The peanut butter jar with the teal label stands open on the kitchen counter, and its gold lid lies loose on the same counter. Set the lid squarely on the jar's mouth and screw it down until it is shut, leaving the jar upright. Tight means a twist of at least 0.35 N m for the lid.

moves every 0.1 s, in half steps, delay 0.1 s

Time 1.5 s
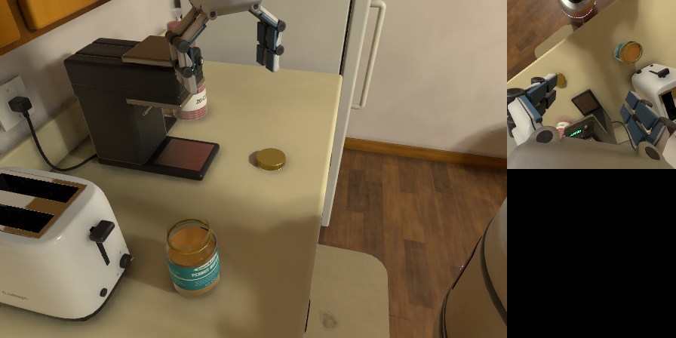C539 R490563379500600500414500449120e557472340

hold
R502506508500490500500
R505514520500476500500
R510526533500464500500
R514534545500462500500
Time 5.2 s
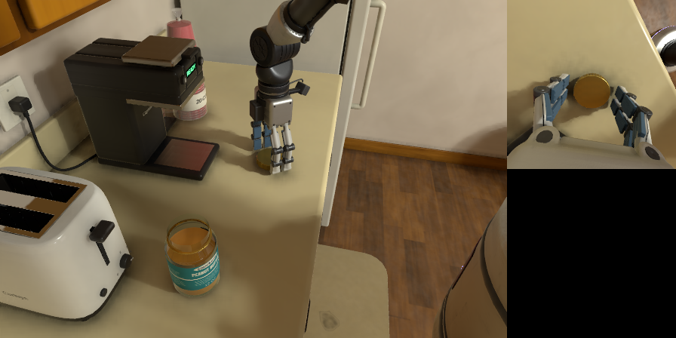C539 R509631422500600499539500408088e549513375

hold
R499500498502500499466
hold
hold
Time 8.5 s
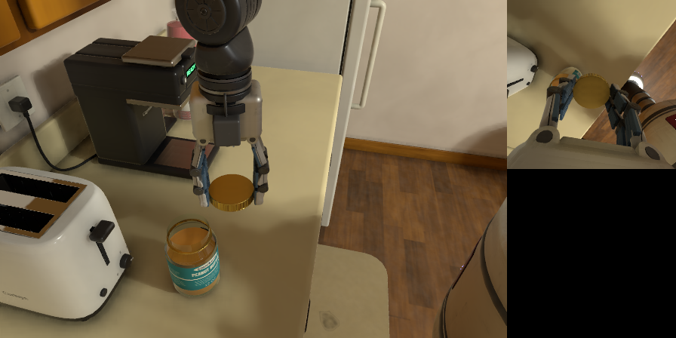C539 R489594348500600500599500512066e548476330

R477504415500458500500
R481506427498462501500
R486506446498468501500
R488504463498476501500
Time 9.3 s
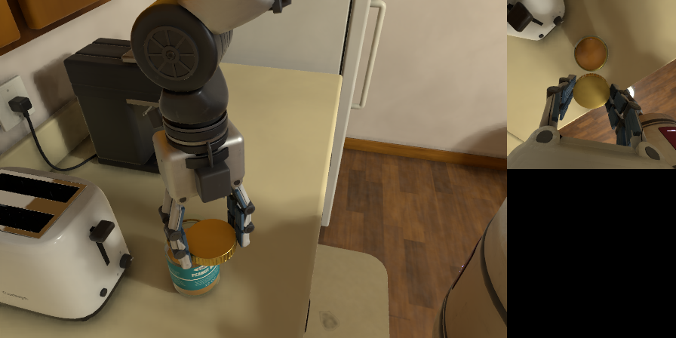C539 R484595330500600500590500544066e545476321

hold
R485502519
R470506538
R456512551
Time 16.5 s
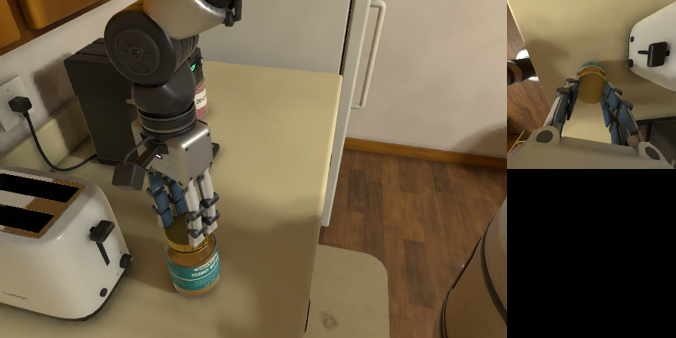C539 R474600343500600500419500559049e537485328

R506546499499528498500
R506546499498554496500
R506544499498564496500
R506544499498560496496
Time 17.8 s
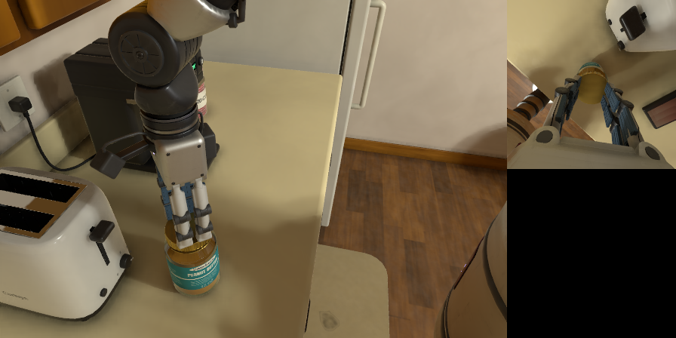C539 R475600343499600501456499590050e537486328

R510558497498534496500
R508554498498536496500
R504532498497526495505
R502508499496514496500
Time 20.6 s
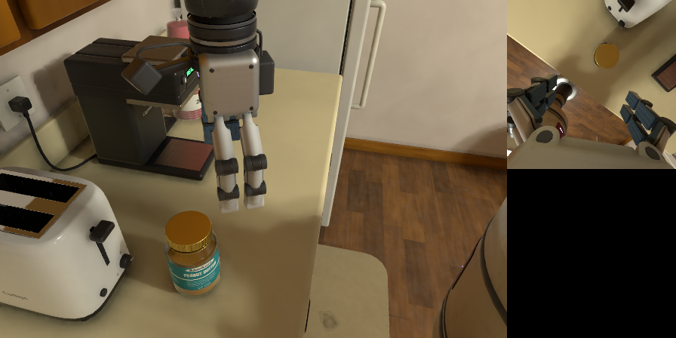C539 R492575339500600500478500598120e559466323

hold
hold
hold
hold
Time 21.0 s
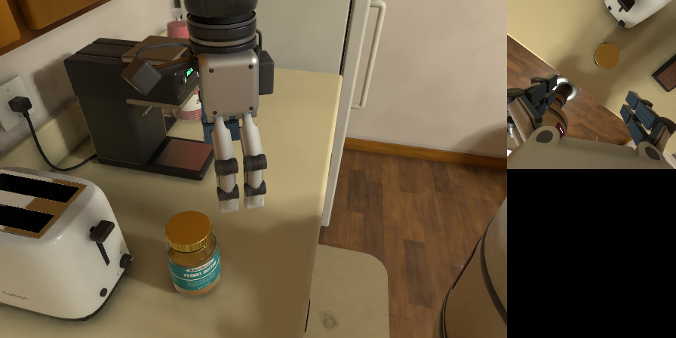C539 R492575339500600500478500598120e559466323

hold
hold
hold
hold
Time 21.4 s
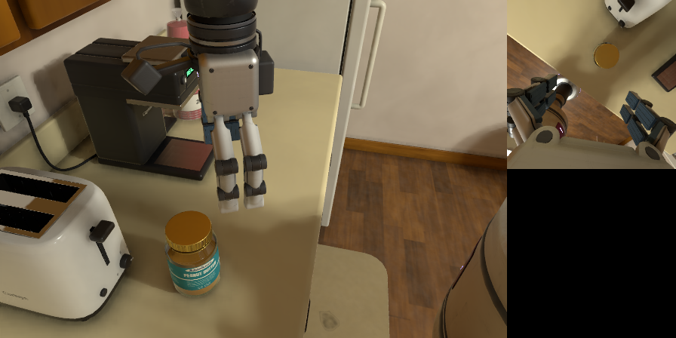C539 R492575339500600500478500598120e559466323

done
